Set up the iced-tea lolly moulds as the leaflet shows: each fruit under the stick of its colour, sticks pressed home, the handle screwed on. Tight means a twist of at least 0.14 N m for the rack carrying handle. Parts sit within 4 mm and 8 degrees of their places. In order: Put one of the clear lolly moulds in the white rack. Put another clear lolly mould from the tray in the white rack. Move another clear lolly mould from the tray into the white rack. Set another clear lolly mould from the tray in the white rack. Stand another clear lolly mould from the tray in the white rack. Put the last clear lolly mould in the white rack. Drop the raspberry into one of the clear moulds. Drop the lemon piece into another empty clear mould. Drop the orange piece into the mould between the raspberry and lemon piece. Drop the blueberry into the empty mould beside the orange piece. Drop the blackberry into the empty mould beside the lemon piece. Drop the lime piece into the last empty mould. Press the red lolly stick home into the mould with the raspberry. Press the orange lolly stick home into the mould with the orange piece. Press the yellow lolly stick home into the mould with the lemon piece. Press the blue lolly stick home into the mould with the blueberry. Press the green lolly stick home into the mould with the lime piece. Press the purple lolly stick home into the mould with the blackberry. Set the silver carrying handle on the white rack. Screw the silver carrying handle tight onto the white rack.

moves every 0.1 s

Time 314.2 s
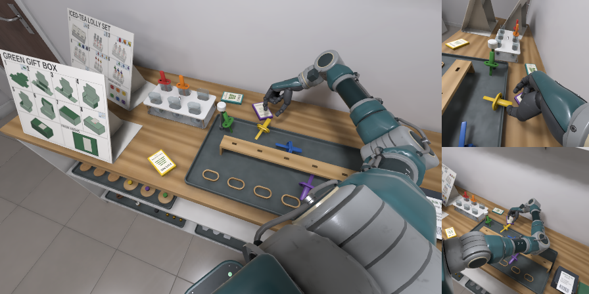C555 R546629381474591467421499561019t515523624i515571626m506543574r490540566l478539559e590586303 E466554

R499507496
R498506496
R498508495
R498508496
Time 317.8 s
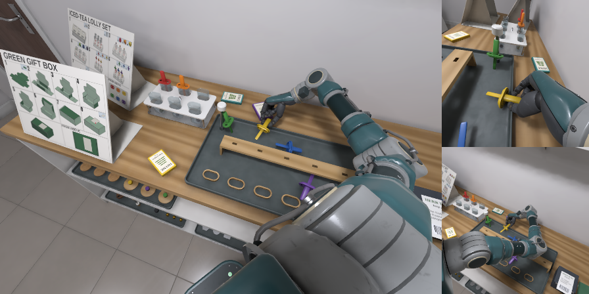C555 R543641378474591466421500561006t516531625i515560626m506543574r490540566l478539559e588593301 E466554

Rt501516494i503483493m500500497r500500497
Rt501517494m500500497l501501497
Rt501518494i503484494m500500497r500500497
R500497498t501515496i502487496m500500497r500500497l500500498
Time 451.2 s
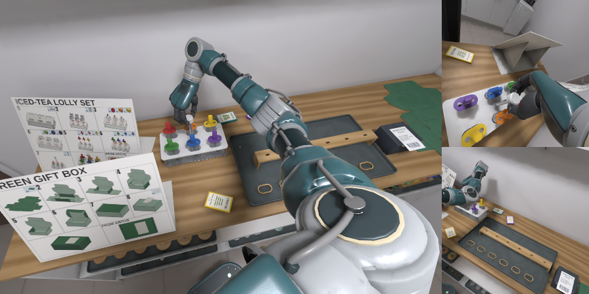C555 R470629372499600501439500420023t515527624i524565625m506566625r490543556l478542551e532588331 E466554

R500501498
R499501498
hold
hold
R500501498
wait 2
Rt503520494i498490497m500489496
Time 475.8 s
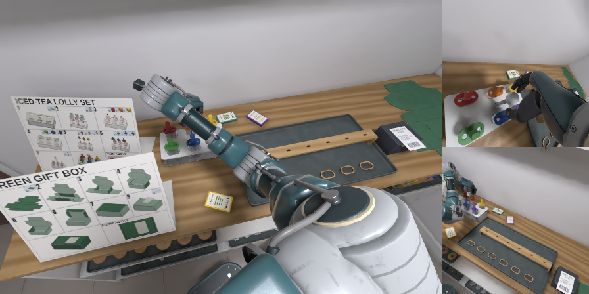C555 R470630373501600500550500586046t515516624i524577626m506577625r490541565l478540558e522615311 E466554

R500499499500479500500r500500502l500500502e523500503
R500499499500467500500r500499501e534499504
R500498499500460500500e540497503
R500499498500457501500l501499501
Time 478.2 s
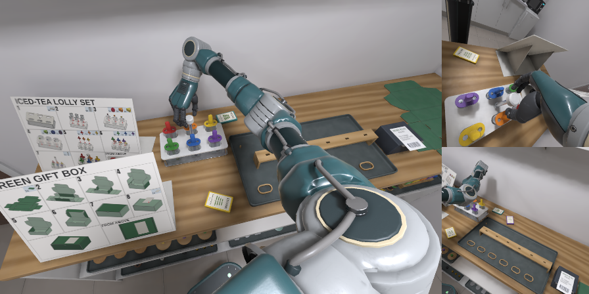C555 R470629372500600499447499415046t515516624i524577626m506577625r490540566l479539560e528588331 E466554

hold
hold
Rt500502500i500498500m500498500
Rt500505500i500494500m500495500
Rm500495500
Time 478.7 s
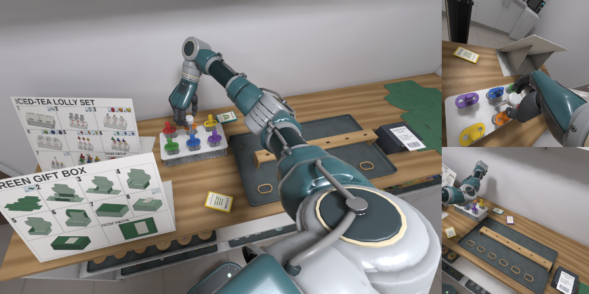C555 R470629372500600500447500415039t515519624i524573626m506574625r490540566l479539560e528588332 E466554

Rt500504500i500494500m500495500
Rt500504500i500494500m500495500
Ri500494500m500495500
Rt500504500i500494500m500495500
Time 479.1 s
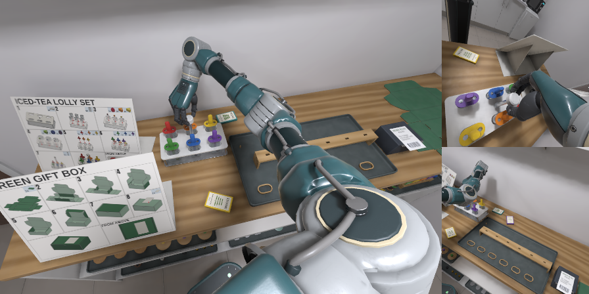C555 R470629372500600500447500415028t515524624i524566626m506568625r490540566l479539560e528588332 E466554

Rt500504500i500494500m500495500
Rt500504500i500499500m501500500
Rt500503499i499497499m500498499l500500499
Rt500508498i499494498m500496498r500501498l500500498
Rt501512497i499491498m499493498r500500497l501500497
Rr500500497
R500499498500505500500t501513497i499491498m500493498r500500497l501500497
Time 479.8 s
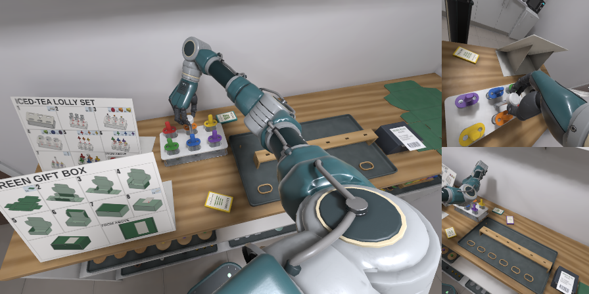C555 R470629372500600500447500416024t515526624i524564626m506566625r490540563l479539557e528588332 E466554

R500499498500512500500r500500497
R500499498501522500500r500500497l500500498
R500499498501529500500r500500497l500500498
R500500499500532500500
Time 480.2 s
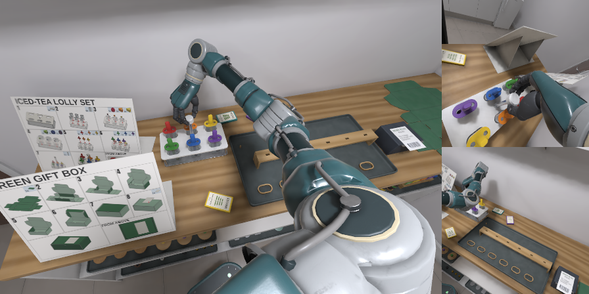C555 R470629372500600500425500434024t514525624i525563626m506566625r490540560l479539554e536592329 E466554

R500500499500533500500t503513497r500501497l500501498
R500500499500534500500
R500500498501534500500
R500500498501534500500r499501499l500501499
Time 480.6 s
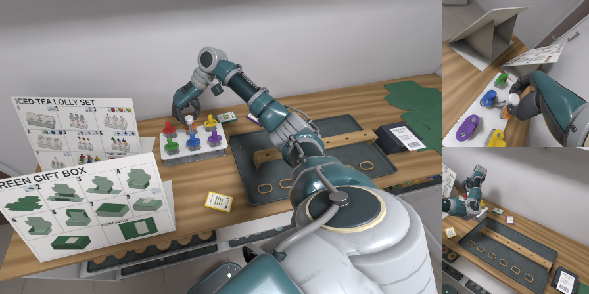C555 R469629372500600500403500476024t515525624i525563626m506566625r490541557l479540552e546598324 E466554

R501500498500534500500
R501500499500534500500
R501501499500533500500t503513497i498492497r500502499l500501499
R501501498501533500500
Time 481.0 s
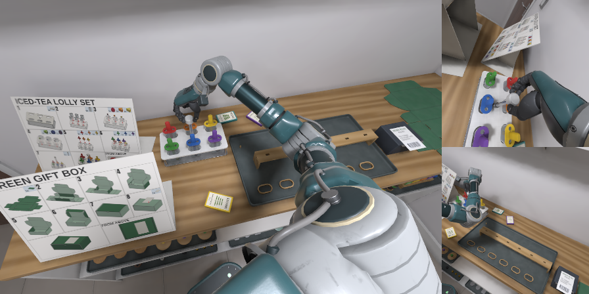C555 R469629373500600500403500524024t515526624i525564626m506566625r490542557l478541551e554602319 E466554

R501500498501534500500
R501501499500534500500
R500501499500534499500
R500501498500534499500
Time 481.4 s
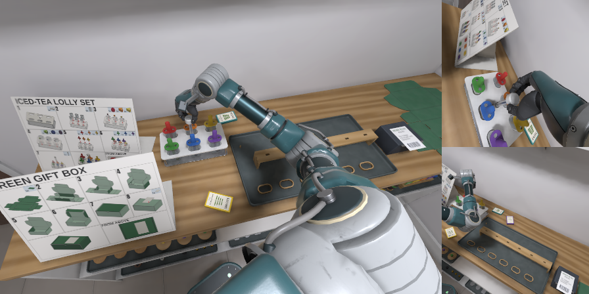C555 R469629373499600500425499566024t516526624i525564626m506566625r490543556l478542551e555606316 E466554

R501500498500534499500
R501500498500533499500
R500501498500533499500
R500501498500533499500
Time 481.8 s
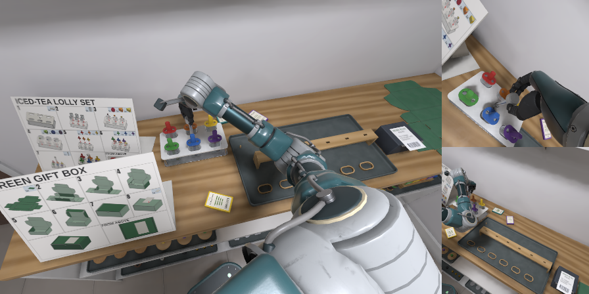C555 R469629373500600500464500593024t516526624i525565626m506566625r490543556l478542551e548611314 E466554

R500501498500534499500
R500501498500534499500
R500501498500533499500
R500500498500533499500
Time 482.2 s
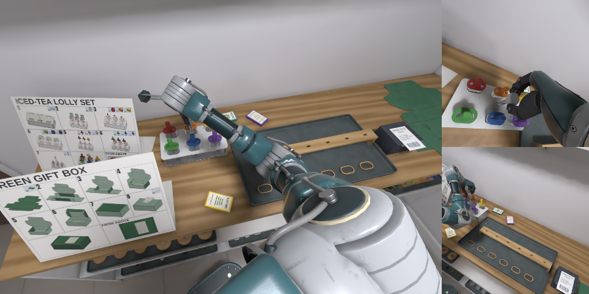C555 R470629373500600500512500599024t516526624i525564626m506566625r490543556l478542551e536614313 E466554

R501500497500533500500
R500501497500528500500
R500501497500521499500
R500500497499512499500
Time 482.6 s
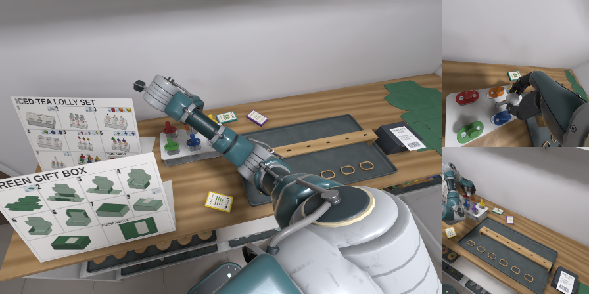C555 R470629373500600501550499587024t517526624i525565626m506566625r490543556l478542551e524614312 E466554

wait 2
Rt500510498i498491498m500495498
Rt500504499i499496499m500498499
Rt500499500i500501500m500501500
Rt500499500m500501500
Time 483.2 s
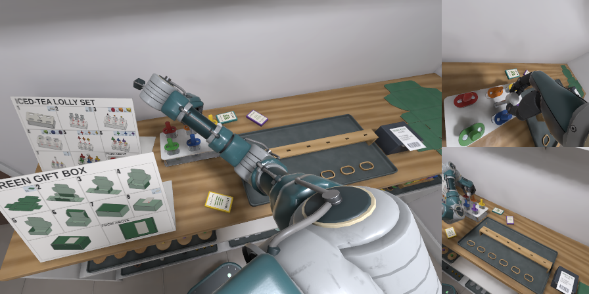C555 R470629373500600500554500584026t517526624i525566626m506567625r490543556l478542551e523614312 E466554

Rt500498500i500501500m500502500
Rt500498500i500501500m500502500
Rt500495500i499504499m500505500
R499500499t499491500i500512499m500509500r500500503l500499501
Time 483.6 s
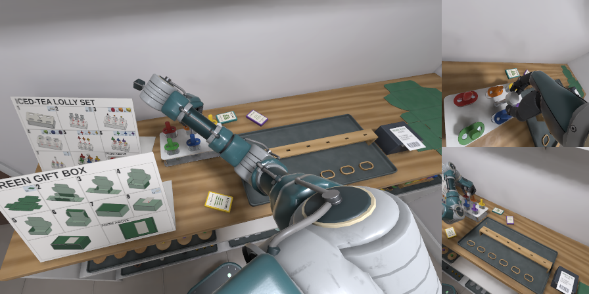C555 R470630372500600500553500585034t517522624i525570626m507571625r490543556l478542551e523614312 E466554

Rt498493500i498512499r500499504l501498505
Ri499506500r500498507l500498504
Rt499499500i499500500r500499504l500499503
Rr500500503l501499503
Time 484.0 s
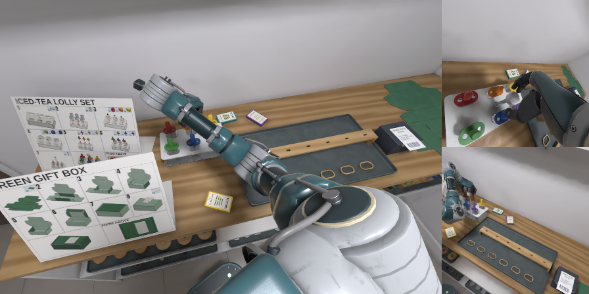C555 R470630373500600500553500585047t515516624i524578625m507577625r490541562l478539555e522614312 E466554

Rr500500502l501499503
R500499498500493500500i500499500r500500502
R500499498500484500500l500500502
R501499498501473500500r500499501
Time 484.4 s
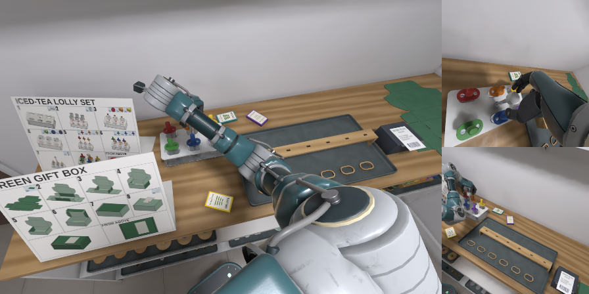C555 R470630373500600500540500592046t515516624i524577625m507577625r490541565l479538559e525615312 E466554

R500499498500463500500r500499501e539498503
R500499498500458500500e543494504
R500499498500456501500
R499499499500456501500r500500501
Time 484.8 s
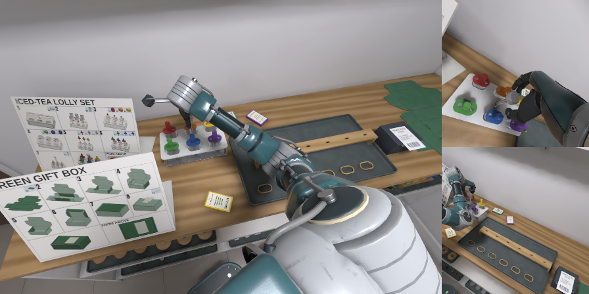C555 R469630372501600500481500598046t515516624i524577625m507577625r490541565l479539559e541613313 E466554

R499499499500456501500
R499499499500457501500
R500499499500457501500
R500499499500456501500
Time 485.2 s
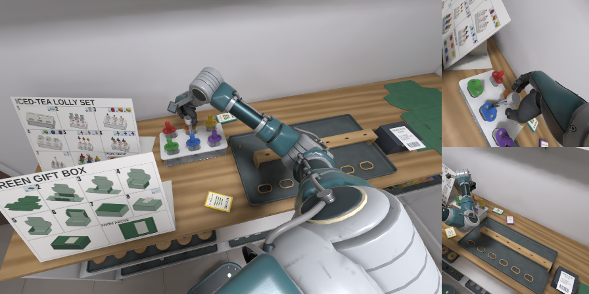C555 R469630372501600500427500568046t515516624i524577625m507577625r490541566l479539559e553607315 E466554

R500499499500456501500
R500499499500456501500
R500499498500456501500
R500499498500457501500
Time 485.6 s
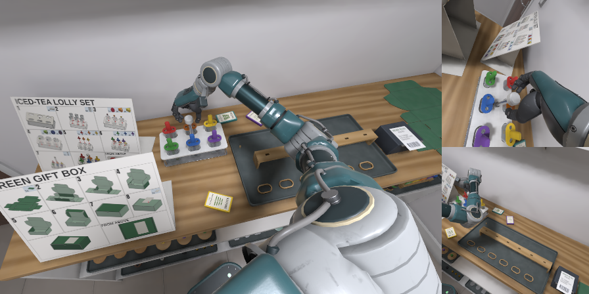C555 R469630372500600501401500512046t515516624i524577625m507577625r490541566l479539559e554601320 E466554

R500499498499457500500
R500498499500456500500
R499499499500456500500
R499499498500456500500
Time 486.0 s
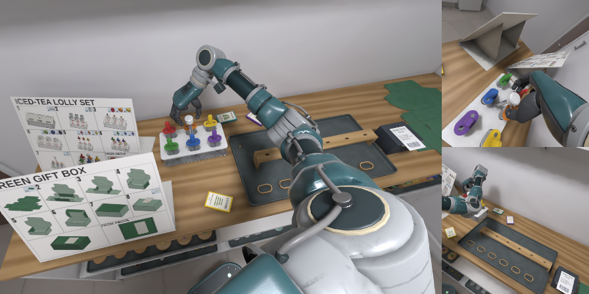C555 R469630372500600500413500451046t515516624i524577625m507577625r490541566l479539559e543595326 E466554

R500498498500457500500
R500498498500464500500
R500499498500473500500
R500499498500484500500
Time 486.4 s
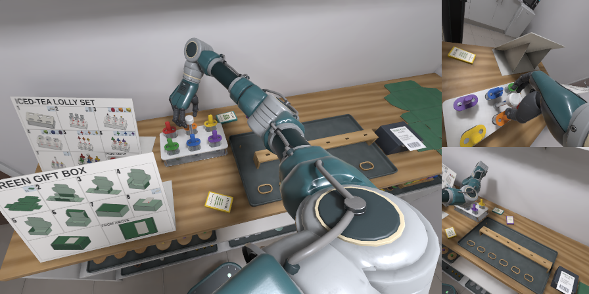C555 R470630372499600499444499417046t515516624i524577625m507577625r490541566l479539559e530589331 E466554

hold
R500499499501499499500
hold
Rt500502500i500498500m500498500
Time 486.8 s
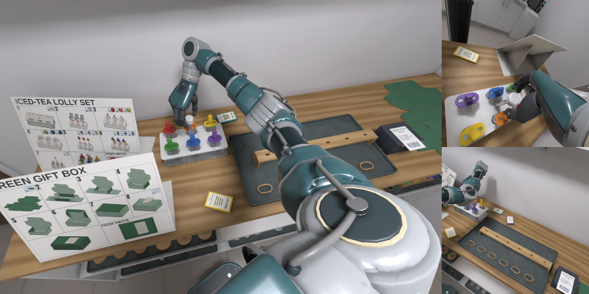C555 R469629372500600500447500415046t515516624i524577625m507577625r490541566l479539559e528587332 E466554

Rt500505500i500495500m500495500
Ri500495500m500495500
Rt500504500i500495500m500495500
Rt500504500i500495500m500495500
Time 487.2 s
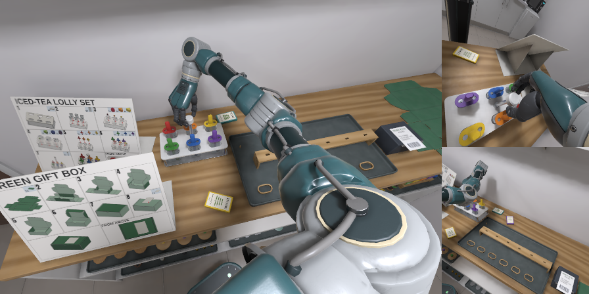C555 R469629372500600500446500416035t516521624i524571625m506571625r490541566l479539559e528587332 E466554

Ri500495500m500495500
Rt499504500i500495500m500495500
Rt499504500i500495500m500494500
Rt500504500i500495500m500497500
Rt500502500i500499500m500498499
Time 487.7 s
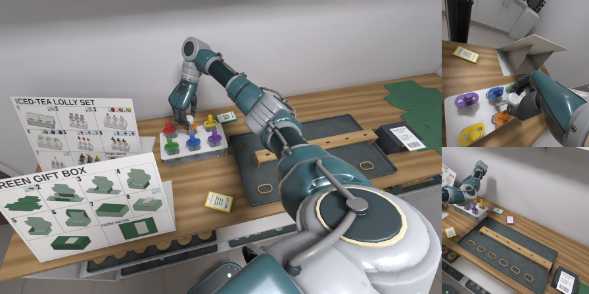C555 R469629372500600500446500416026t515525625i524566626m507566626r490541566l479539559e528587332 E466554

Rt501507498i499498499m500497498r500500499l500501499
Rt501512497i499496498m500494497r500500497l501501498
Rt501513496i499494498m499493497l501500497
R500500498500505500500t501512497i499493498r500500497l501500497
R500500498500512500500m500493498r500500497
R500500498500521500500t501510498i499494499r500500497l500500498
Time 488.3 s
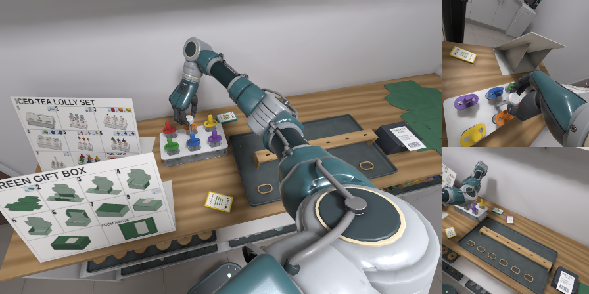C555 R470630372500600500440500420024t515526624i524565625m506566625r490540562l479539556e530589331 E466554

R500500498500529500500t501508499i499495499m500495499r500500497l500500498
R500500498500533500500t501509498r500500497l500500498
R501500498500534500500t501511498m500494498l500501498
R500500498501534500500t502512497i499494498r500501497l500501498
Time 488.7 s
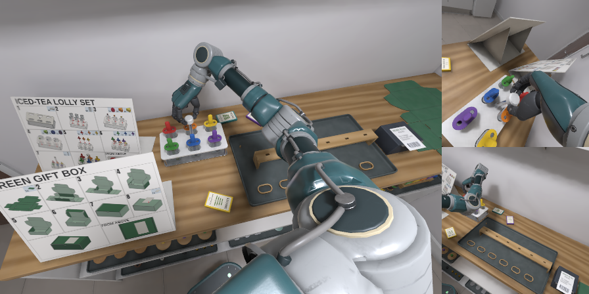C555 R469629372500600500412500453025t514526624i524565625m506566625r490540559l479540553e541595327 E466554

R500500498501533500500t502513497m500493497
R500500498500533501500l500501499
R500500498500534501500t503512497r499501499
R500500498500534500500l500501499
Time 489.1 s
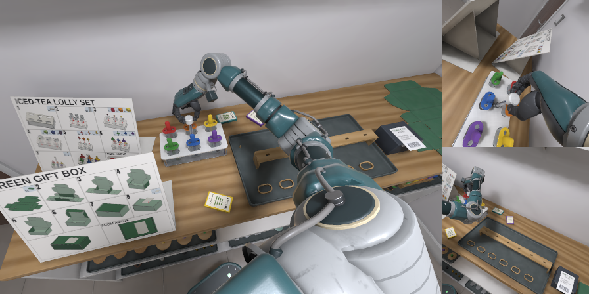C555 R469630372500600500400500500024t514526624i524565625m506566625r490541557l479541551e552599322 E466554

R500500498500534500500
R500500498500533500500r500501499
R501500498501533500500
R501500498501534499500
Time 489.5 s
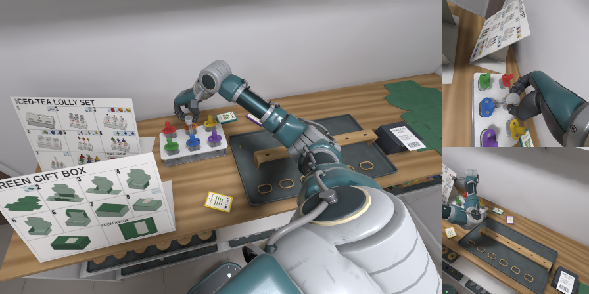C555 R469630372499600500411499546024t515526624i524565625m506566625r490542556l478542551e557602318 E466554

R500500498500534499500
R500500498500534499500
R500500498500533499500
R500500498500533499500
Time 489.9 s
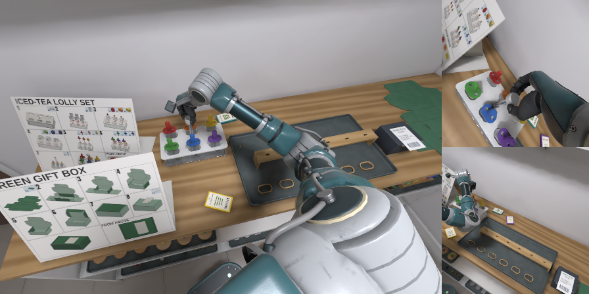C555 R469630373500600500443500582024t515527624i524566625m506566625r490543556l478542551e553607315 E466554

R501500498500534499500
R501500498500534499500
R500500497500534499500
R500500497500534499500
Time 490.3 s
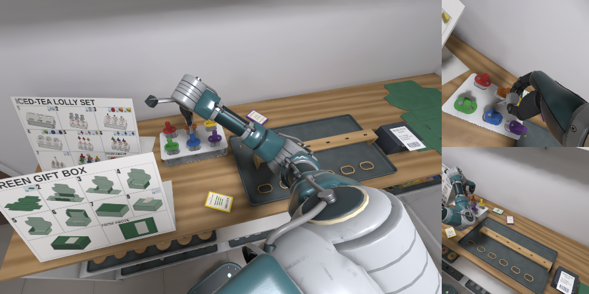C555 R470630373499600500488500599024t516527624i524566625m507566625r490543556l478542551e543611314 E466554

R500500498500533499500
R500500498500533499500
R500500498500533499500
R500500498500528499500t500508499i499494499m500495499r500501500
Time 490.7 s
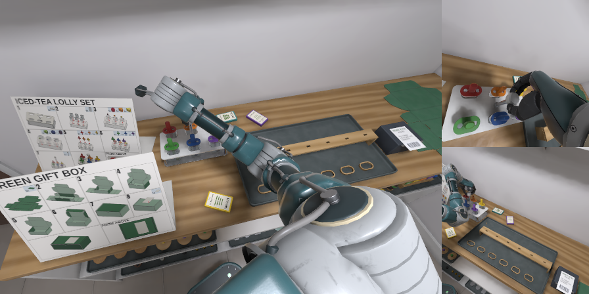C555 R470630373500600500535500594024t516526624i524566625m507566625r490543556l478542551e530614314 E466554

R500500498500521499500m500494499
R500500498500512499500t500510498i499493499
Rt500512497i499493498m499493498
R500501498500501500500
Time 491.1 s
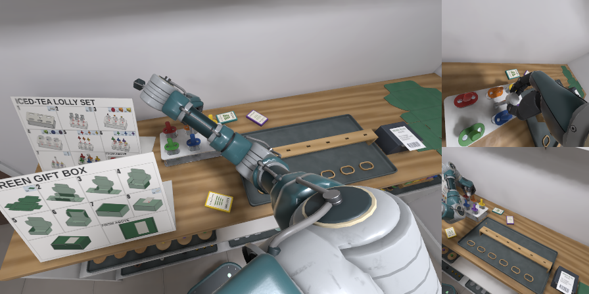C555 R470630373500600501553499585024t516526624i524565626m506566626r490543556l478542551e524613313 E466554

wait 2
Rt501510498i499494499m500495498
Rt500504499i499498499m500498499
Rt500499500i500501500m500501500
Rt500499500m500501500
Rt500498500i500502500m500502500
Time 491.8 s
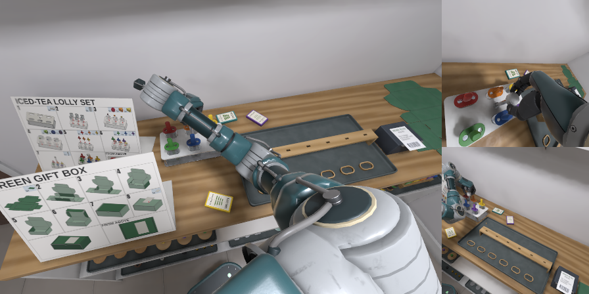C555 R470630373500600501554500584027t515525624i524567625m506567626r490543556l478542551e523614313 E466554

Rt500498500i500502500m500502500
R500499498t500496500i500505500m500505500
Rt500491500i500510500m500510500r500500503l500499501
Rt500494500i499508500r500498506l500498505
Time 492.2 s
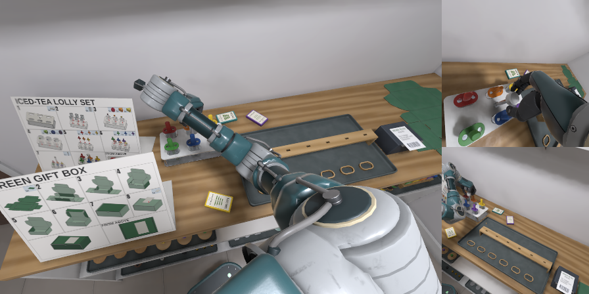C555 R470630373500600500554500584037t515520624i525572625m506572626r490543556l478541551e524614313 E466554

Rt500496500m500505500r500496505l500499504
Rr500498505l501499506
Rr500501503
R500499498500499500500r500501503l501499504
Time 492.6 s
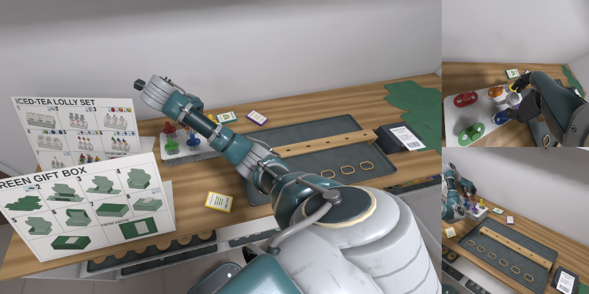C555 R470630373500600500554500584046t515516624i524577625m506577626r490541563l479539557e524614313 E466554

R500499499500493500500r500500502l500500502e508498503
R500499499500484500500e517498504
R500499499500473500500r500499501e528498503
R500499498500463500500
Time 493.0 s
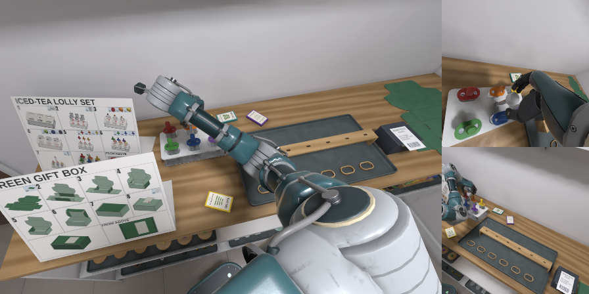C555 R470630373500600500534500594046t515516624i524577625m506577626r490540565l479539559e530613314 E466554

R499499498500458500500
R499498498500456500500
R499498498500456501500
R500499498500456501500
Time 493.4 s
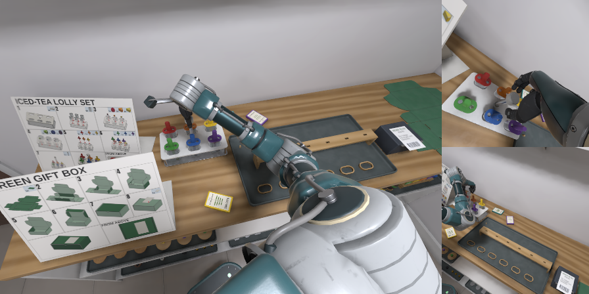C555 R469630373501600500473500596046t515516624i524577625m506577626r490540566l479539559e546610315 E466554

R500499498500457501500
R500499499500457501500
R500499499500456501500
R500499499500456501500
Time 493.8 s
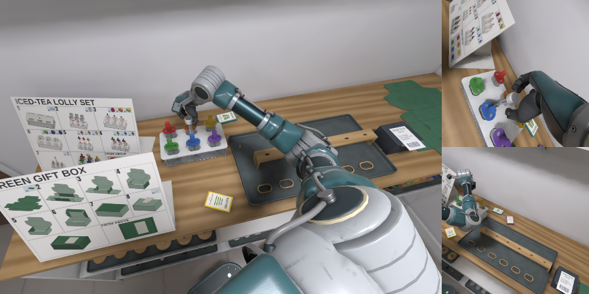C555 R469630372501600500422501562046t515516624i524577625m506577626r490540566l479539559e556604317 E466554

R500499499500456501500
R500499499500457501500
R499499499499457501500
R499499499499456500500
